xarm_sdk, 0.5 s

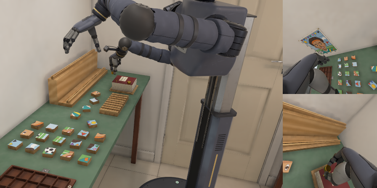R 304 -509 908, 1 0 -100, 24 -97 0, 8, tips 14 30 124, 15 61 125, 7 45 63, -10 43 56, -22 42 50. L 508 -29 1182, 0 0 -100, -100 0 0, 96, tips 15 12 123, 21 -106 124, 4 -106 125, -13 -107 122, -28 -104 102. Base. Camera 567 968 1470, -26 -87 -42, -96 25 8
right.set_servo_cartesian([303.8, -509.2, 907.9, -180.0, -0.4, 14.0])
right.set_gripper_position(71)
right.move_thumb(14.3, 30.0, 124.0)
right.move_index(15.4, 61.5, 125.4)
right.move_middle(6.8, 44.6, 62.9)
right.move_ring(-10.0, 42.9, 55.8)
right.move_little(-21.8, 41.7, 50.4)
left.set_servo_cartesian([507.9, -29.3, 1182.2, 180.0, 0.0, -90.0])
left.set_gripper_position(850)
left.move_thumb(15.0, 12.0, 123.1)
left.move_index(21.1, -105.7, 124.2)
left.move_middle(4.0, -106.2, 125.3)
left.move_ring(-12.6, -106.9, 121.5)
left.move_little(-28.2, -104.4, 102.2)
base.move(0.0, 0.0, 0.0)

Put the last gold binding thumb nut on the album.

right.set_servo_cartesian([285.1, -510.4, 875.8, -180.0, 0.0, 13.1])
right.set_gripper_position(0)
right.move_thumb(15.5, 42.0, 120.5)
right.move_index(17.3, 49.9, 121.6)
right.move_middle(6.8, 44.6, 62.8)
right.move_ring(-10.1, 43.1, 55.7)
right.move_little(-21.4, 41.7, 50.3)
left.set_servo_cartesian([508.0, -29.3, 1182.2, 180.0, 0.0, -90.0])
